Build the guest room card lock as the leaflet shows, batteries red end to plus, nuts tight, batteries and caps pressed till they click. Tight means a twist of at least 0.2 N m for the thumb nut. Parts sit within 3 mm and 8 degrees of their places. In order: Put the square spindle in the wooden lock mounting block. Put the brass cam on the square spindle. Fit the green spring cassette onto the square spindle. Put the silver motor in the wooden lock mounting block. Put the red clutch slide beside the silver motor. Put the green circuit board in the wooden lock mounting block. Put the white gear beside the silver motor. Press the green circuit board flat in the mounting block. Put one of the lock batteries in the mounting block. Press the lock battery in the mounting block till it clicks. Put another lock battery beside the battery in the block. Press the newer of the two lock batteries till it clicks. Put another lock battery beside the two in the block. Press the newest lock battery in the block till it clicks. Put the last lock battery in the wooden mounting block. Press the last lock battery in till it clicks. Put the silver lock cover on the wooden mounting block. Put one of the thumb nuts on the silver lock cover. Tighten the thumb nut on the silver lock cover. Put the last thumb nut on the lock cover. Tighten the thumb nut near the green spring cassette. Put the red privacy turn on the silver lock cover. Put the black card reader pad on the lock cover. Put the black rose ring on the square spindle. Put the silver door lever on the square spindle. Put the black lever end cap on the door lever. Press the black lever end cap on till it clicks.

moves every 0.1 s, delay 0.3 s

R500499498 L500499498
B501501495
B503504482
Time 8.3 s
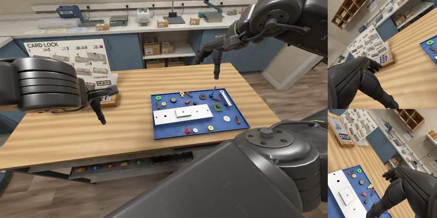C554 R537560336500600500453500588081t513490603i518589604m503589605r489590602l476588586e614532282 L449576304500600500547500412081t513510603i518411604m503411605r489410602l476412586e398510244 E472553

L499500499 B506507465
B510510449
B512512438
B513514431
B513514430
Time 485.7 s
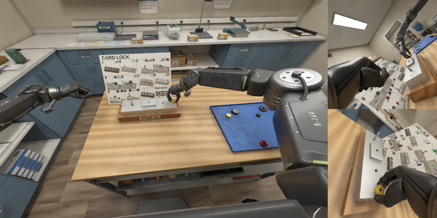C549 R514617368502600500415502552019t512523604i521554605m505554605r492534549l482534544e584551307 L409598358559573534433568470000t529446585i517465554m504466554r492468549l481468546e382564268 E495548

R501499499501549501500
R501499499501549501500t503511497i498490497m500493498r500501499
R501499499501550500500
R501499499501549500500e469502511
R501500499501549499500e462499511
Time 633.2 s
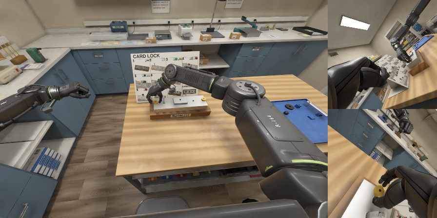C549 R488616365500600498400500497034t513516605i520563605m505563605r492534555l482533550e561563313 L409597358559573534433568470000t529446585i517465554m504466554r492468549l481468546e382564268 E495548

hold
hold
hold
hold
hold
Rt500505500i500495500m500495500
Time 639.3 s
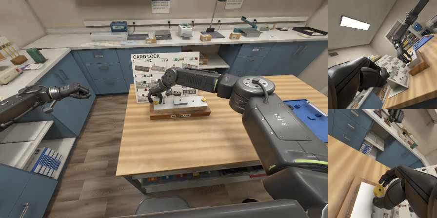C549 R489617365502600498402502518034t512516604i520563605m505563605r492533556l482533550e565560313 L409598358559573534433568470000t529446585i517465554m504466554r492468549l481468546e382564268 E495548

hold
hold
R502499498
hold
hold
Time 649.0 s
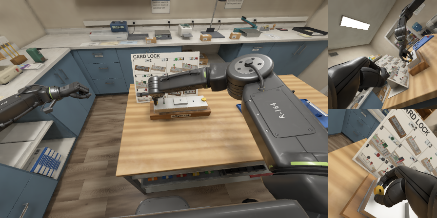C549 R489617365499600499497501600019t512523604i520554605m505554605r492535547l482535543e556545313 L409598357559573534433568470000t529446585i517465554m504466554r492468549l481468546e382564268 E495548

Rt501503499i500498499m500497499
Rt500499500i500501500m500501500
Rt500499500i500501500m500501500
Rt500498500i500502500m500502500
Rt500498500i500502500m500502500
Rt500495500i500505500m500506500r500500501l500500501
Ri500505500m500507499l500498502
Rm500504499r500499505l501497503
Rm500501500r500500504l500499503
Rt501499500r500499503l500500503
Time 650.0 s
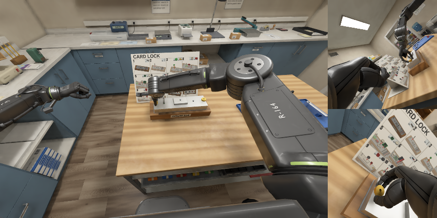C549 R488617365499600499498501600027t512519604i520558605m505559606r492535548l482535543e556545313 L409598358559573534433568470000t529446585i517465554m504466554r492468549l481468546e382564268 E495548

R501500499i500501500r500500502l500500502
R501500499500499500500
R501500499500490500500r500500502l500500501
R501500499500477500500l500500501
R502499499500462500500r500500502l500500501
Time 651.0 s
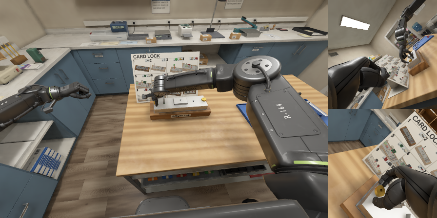C549 R488617365500600498464502593034t513516604i520563605m505563605r492534555l482533549e562546313 L409598358559573534433568470000t529446585i517465554m504466554r492468549l481468546e382564268 E495548

R501498501500440503500
R502498500500439503500
R501499498499446503500
R500499496500457503500
R500499496500472502500
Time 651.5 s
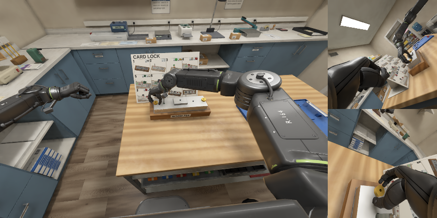C549 R489618365502600498407503537034t513516604i520563605m505563605r492533556l482533550e566557313 L409598358559573534433568470000t529446585i517465554m504466554r492468549l481468546e382564268 E495548

R501499497
hold
hold
hold
hold
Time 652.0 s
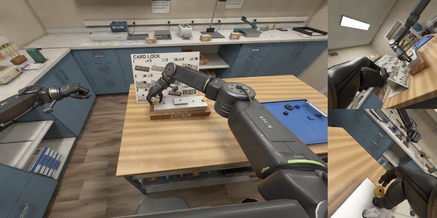C549 R489617365500600498402499482034t513516604i520563605m505563605r492533556l482533550e555565313 L409598358559573534433568470000t529446585i517465554m504466554r492468549l481468546e382564268 E495548

Rt500503500i500497500m500496499
Rt500504500i500496500m500494499
Ri500496500m500495500
Rt500504500i500496500m500496500
Ri500496500m500496500
Rt500503500i500496500m500495500
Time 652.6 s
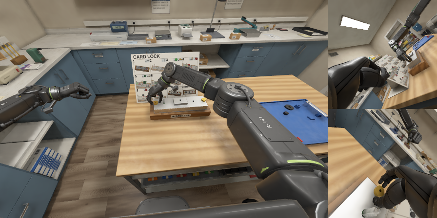C549 R489617365500600498402500481029t513518604i520560605m505559605r492533556l482533550e554565313 L409598358559573534433568470000t529446585i517465554m504466554r492468549l481468546e382564268 E495548

Rt500499500i500496500m500501500
Ri500496500m500501500
R502499498500502500500i500495500
R502499498500510500500t500504499i499499499m500497499r500500499
R502499498500519500500t500508499i499497499m500495499r500500498l500500498e520494500
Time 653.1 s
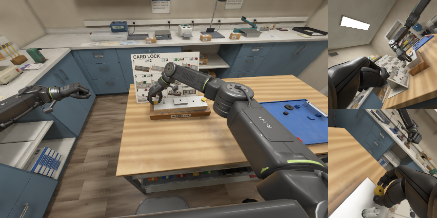C549 R489617365500600498402500481023t513520604i520554605m506556605r492533556l482533550e554565313 L409598358559573534433568470000t529446585i517465554m504466554r492468549l481468546e382564268 E495548

R502499499500530500500t500509499r500500497l501500498e528489499
R502499499500537500500t501509499i499496499m499495499e530483498
R502499499500541500500t502510498i499495499m499494498r500500497l501500498
R501499498500543501500t502510497i499494498m499493497
R501500498500543501500t502511497i499493498m500493497r500500498l500500498
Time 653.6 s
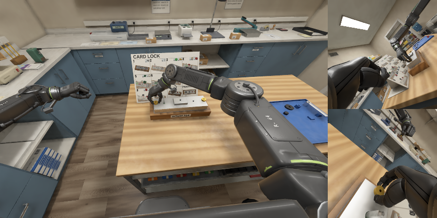C549 R489617365500600498400500503020t512522604i520554605m506555605r492533554l482533548e560564313 L409598358559573534433568470000t529446585i517465554m504466554r492468549l481468546e382564268 E495548

R501500498500543501500t501511497r500500498l500500498
R501500498500543500500r500500498
R501499498500543500500r500500498l500500498
R501499498500544500500
R501499498501544500500e478485501
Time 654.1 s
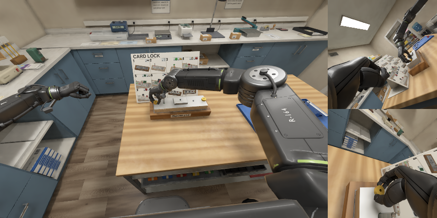C549 R489617365500600498419501559019t513523604i521554605m505555605r492533550l482533546e568552313 L409598358559573534433568470000t529446585i517465554m504466554r492468549l481468546e382564268 E495548

R502499499501544500500r500501499l500501499e475491502
R502499499501542500500e474497502
R502498499500534500500e480506503
R502499499500525499500e485511503
R502499499500514499500r499501499l500501499e492510502
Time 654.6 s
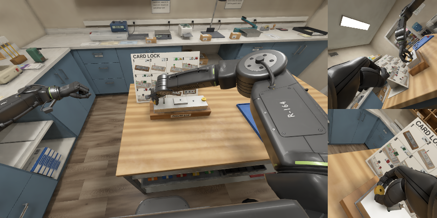C549 R489617365499600499467501594019t512523604i521554605m505555605r492534549l482534544e561543312 L409598358559573534433568470000t529446585i517465554m504466554r492468549l481468546e382564268 E495548

Rt502508498i498494498m500495498
Rt501507498i498495498
Rt501508498r500501499
Rt501510497i499494498m500494498
Rt501511497i499493498
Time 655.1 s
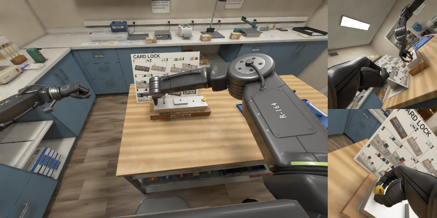C549 R489617365499600499494501600019t513523604i520554605m505555605r491535547l482535543e557545313 L409598358559573534433568470000t529446585i517465554m504466554r492468549l481468546e382564268 E495548

Rr500501500
Rt501510497i499494498
Rt500504499i499497499m500497499
Rt500499500i500501500m500501500r500499500
Rt500499500i500501500
Rt500498500i500502500m500502500
R501499498t500498500i500502500m500502500
Rt500496500i500504500m500504500
Rt500496500i500506500m500505500r500500503l500498502
Ri499505500r500499503l500498504
R501499499r500499506l500499503
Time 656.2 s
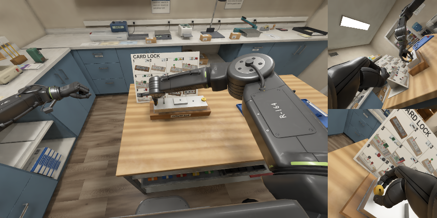C549 R489617365499600499494501600023t513521604i521556605m505557605r492535547l482535542e556545313 L409598358559573534433568470000t529446585i517465554m504466554r492468549l481468546e382564268 E495548

Rm500501500l501500505
Rr500500502
R501500500r500500502
R501500500500493501500
R501500499500481501500r500500502l500500501
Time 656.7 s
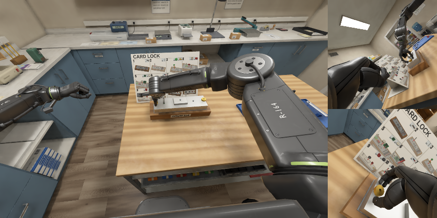C549 R489617365499600499494501600033t513517604i520563605m505562605r492534553l482533547e556545313 L409598358559573534433568470000t529446585i517465554m504466554r492468549l481468546e382564268 E495548

R501500499500466501500
R502500498500454501500e524504498
R502500499500446501500
R502499499500444501500
R501498500501443501500
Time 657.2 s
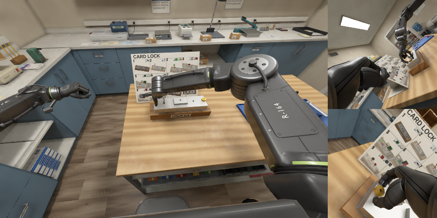C549 R489617365499600499478501597033t513517604i520563605m505562605r492534555l482533550e560546313 L409598358559573534433568470000t529446585i517465554m504466554r492468549l481468546e382564268 E495548

R501498501501442502500
R501498500501441502500
R502499500500440503500
R501499499500446503500
R500499498500457503500e463518502
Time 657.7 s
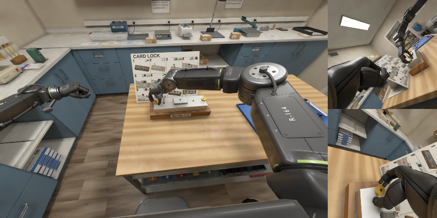C549 R489617365502600498416502555033t513517604i520563605m505562605r492534555l482533550e567552313 L409597358559573534433568470000t529446585i517465554m504466554r492468549l481468546e382564268 E495548

R500499497500472502500
R501499497500485501500
hold
hold
hold
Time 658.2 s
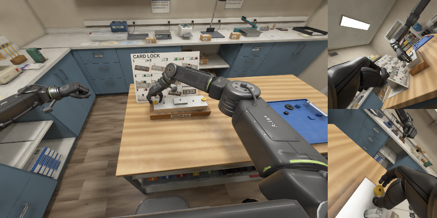C549 R489617365500600498401500489033t513517604i520563605m505562605r492534555l482533550e558564313 L409598358559573534433568470000t529446585i517465554m504466554r492468549l481468546e382564268 E495548

hold
Rt500502500i500497500m500497500
Rt500504500i500495500m500495500
Rm500495500
Rt499503500i500495500m500495500
Rt499503500i500495500m500495500
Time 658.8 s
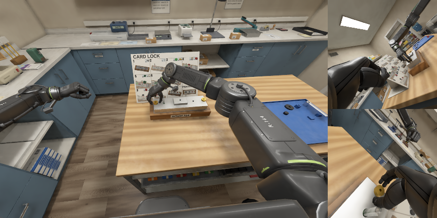C549 R489617365500600498401499484033t513517604i520562605m505562605r492534555l482533550e556565313 L409598358559573534433568470000t529446585i517465554m504466554r492468549l481468546e382564268 E495548

Ri500495500m500495500
Rt500503501i500495500m500500499
Rt501506499i500497499m500496498
Rt502517495i499493497m499491496r500500498l500500498
Rt503524491i498489496m499487495
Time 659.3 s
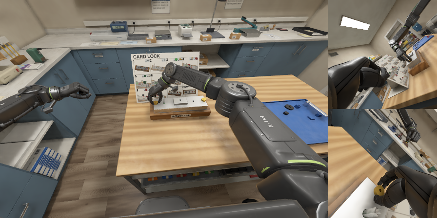C549 R489617365500600498401499484022t512521604i520554606m505555606r492534555l482533550e556565313 L409598358559573534433568470000t529446585i517465554m504466554r492468549l481468546e382564268 E495548

Rt502518494i498491497m500490496r500500497
Rt501519494i498489497m500489496l501500498
Rr500500498
Rr500500498l500500498
hold
Rr500500498l500500498
hold
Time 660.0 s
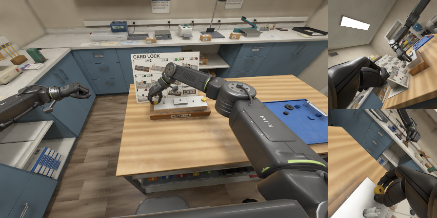C549 R489617365500600498401499484018t513523604i520554605m505554605r492534551l483533547e556565313 L409598358559573534433568470000t529446585i517465554m504466554r492468549l481468546e382564268 E495548

Rr500500498l500501498
hold
hold
Rr499501499l500501499
hold
hold
hold
Rt500519493m500490496r500501499
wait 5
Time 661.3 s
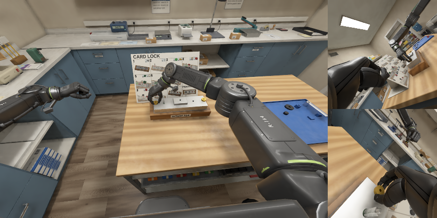C549 R489617365500600498401499484018t513523604i520554605m505554605r491535547l482535543e556565313 L409598358559573534433568470000t529446585i517465554m504466554r492468549l481468546e382564268 E495548

hold
hold
hold
hold
hold
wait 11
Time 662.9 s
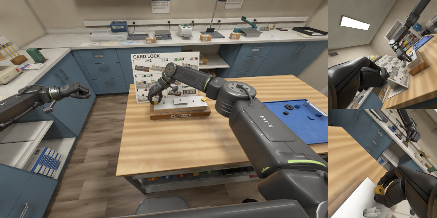C549 R489617365500600498401499484018t512523604i520554605m505554605r491535547l482535543e556565313 L409598358559573534433568470000t529446585i517465554m504466554r492468549l481468546e382564268 E495548

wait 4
R501499498500506500500
R501499498500513500500
R501499498500518500500
R502499499500520500500
R502499499500521500500t503523492i499489496m499489496r500501500
R501499499500520501500t504524492i498488496m499488496
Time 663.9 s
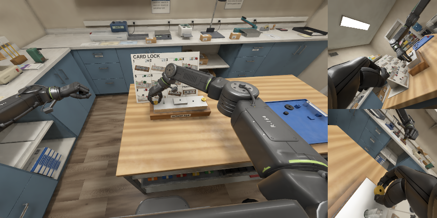C549 R489617365500600498401500489018t512523604i520553605m505554605r491535547l482535543e558564313 L409598358559573534433568470000t529446585i517465554m504466554r492468549l481468546e382564268 E495548

R501499499500514501500t505525490m499487495
Rt504523492i498489496m500488496e503494500
Rt504520493i499490496m500490496
hold
Ri498490497
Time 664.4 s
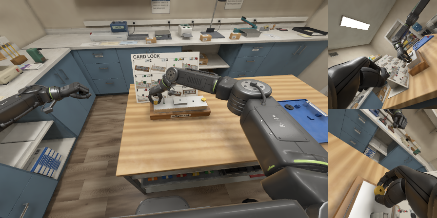C549 R489617365499600498402499518018t511523604i520553605m504554606r491536547l482535543e565562313 L409598358559573534433568470000t529446585i517465554m504466554r492468549l481468546e382564268 E495548

hold
R501499499500504500500
R501499499500510500500
R501499499500516500500
R501499498500519500500
R502499499500520500500
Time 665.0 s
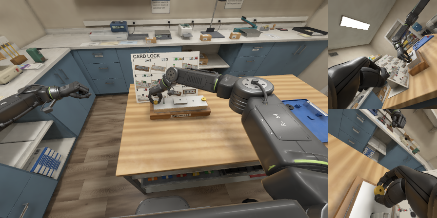C549 R488617365499600498402499519018t511523604i520553605m505554606r491536547l482535543e565560313 L409598358559573534433568470000t529446585i517465554m504466554r492468549l481468546e382564268 E495548

R502499499500520500500
R501499499500517500500t505520493
hold
hold
R501499499500502500500
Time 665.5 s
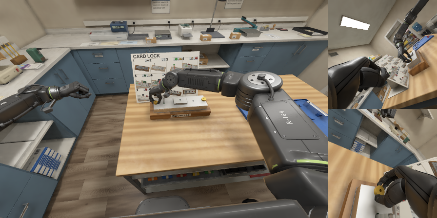C549 R489617365499600498410499543018t511523604i520553605m505554606r491536547l482535543e568555313 L409598358559573534433568470000t529446585i517465554m504466554r492468549l481468546e382564268 E495548

Rt505522493i498489496
Rt505524491i498488495m500488495
Rt505527489i497486494m500487494
R502499498500501500500t505528488m500486494
R501499498500506500500
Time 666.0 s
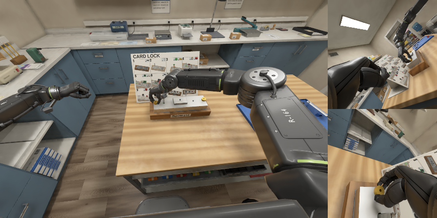C549 R488617365498600498414499551018t512523604i520553605m505554606r491536547l482535543e568553312 L409598358559573534433568470000t529446585i517465554m504466554r492468549l481468546e382564268 E495548

R501499499500513500500
R501499499500518500500
R501499499501520500500t505521493i499489497m499490496e491480500
R501499499501521500500t505520493i499490497e490481500
R501499499500520500500e489484500
R501499499500515500500
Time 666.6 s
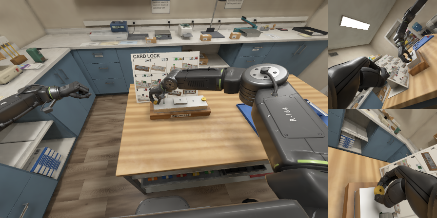C549 R488617365498600499420500560018t512523604i519553605m506554606r491536547l482535543e567550312 L409598358559573534433568470000t529446585i517465554m504466554r492468549l481468546e382564268 E495548

Rt506523492i498488496m500489496
Rt506526490i497487495m500487495
Rt507528488i497485494m499486494
hold
hold
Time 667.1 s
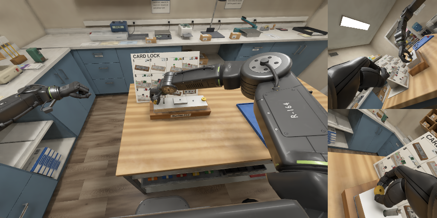C549 R488617365498600499436499577018t511523604i520553605m505554606r491536547l482535543e565544312 L409597358559573534433568470000t529446585i517465554m504466554r492468549l481468546e382564268 E495548

R501499499500506500500
R501499499500511500500
R501499499500515500500
R501499499500517500500
R501499499500518500500
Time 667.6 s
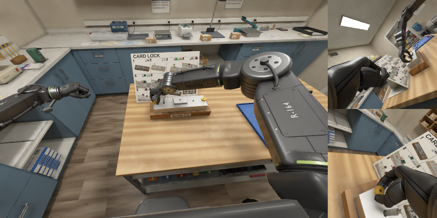C549 R488617365498600500438499578017t512523604i520553605m504553606r491536547l482535543e564544312 L409597358559573534433568470000t529446585i517465554m504466554r492468549l481468546e382564268 E495548

R501499498500517500500
R501499498500513500500
hold
hold
hold
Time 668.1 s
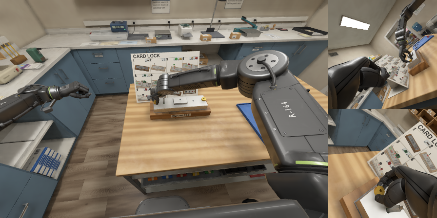C549 R488617365498600500457499590017t511523604i520553605m504554606r491536547l482535543e562543313 L409597358559573534433568470000t529446585i517465554m504466554r492468549l481468546e382564268 E495548

Rt510528488
hold
R501499499500503500500
R501499499500509500500
R501499499500514500500e489498501
R501499499500517500500
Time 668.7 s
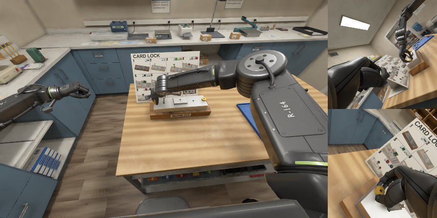C549 R488617365498600500462499593017t510524604i520553605m504554606r491536547l482535543e561543313 L409597358559573534433568470000t529446585i517465554m504466554r492468549l481468546e382564268 E495548

R501499499500518500500
R501499499500518500500
R501499499500515500500t512528488m500485493e491506501
Re494506501
hold
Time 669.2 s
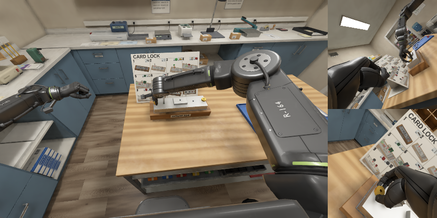C549 R488617365498600500478500597017t509524604i520552605m505554606r491536547l482535543e558543313 L409598358559573534433568470000t529446585i517465554m504466554r492468549l481468546e382564268 E495548

hold
Rt514529488
hold
hold
Rt516529487i498489496
hold
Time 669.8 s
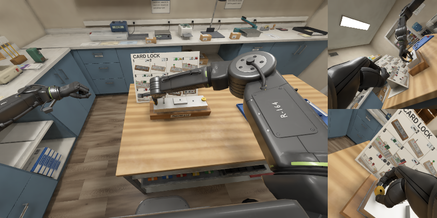C549 R488617365498600500490500599017t509523604i520552605m505554606r491536547l482535543e556544313 L409598358559573534433568470000t529446585i517465554m504466554r492468549l481468546e382564268 E495548

Rt512528488
R503499497500501500500t496510496i498492497m499487494
Rt497507495i498492497m500488494
Rt496507495m500489495
hold
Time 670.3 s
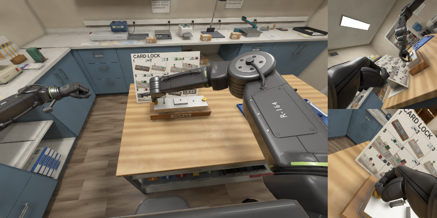C549 R488617365498600500490500600000t526545596i519549604m505551605r491536547l482535543e557544313 L409598357559573534433568470000t529446585i517465554m504466554r492468549l481468546e383564267 E495548

R502499496
Rm498489494
hold
hold
Rt498478508i500506500m502506499
